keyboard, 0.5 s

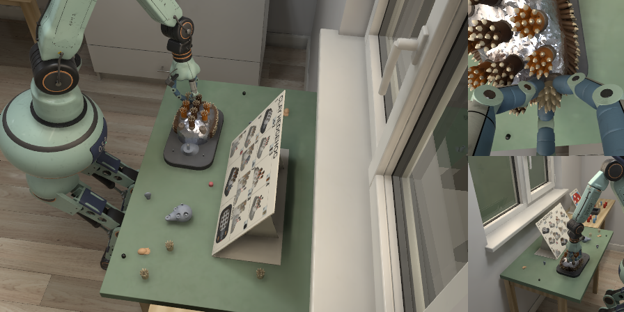R -123 1100 1132, 10 98 -15, -56 18 81, 12, tips 0 -10 145, 14 8 146, -13 8 146. Base. Camera 1210, 2 78 63, 100 -2 0

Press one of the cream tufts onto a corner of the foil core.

> f7 x12
